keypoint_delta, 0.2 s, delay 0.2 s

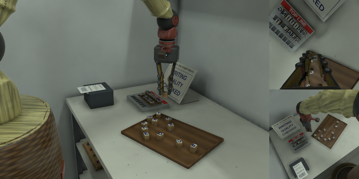R 124 415 1045, 0 100 -1, 96 -1 -29, 19. Base. Camera 531, 0 37 93, 100 0 0

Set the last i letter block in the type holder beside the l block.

R450504579512500487496499517 B500500500
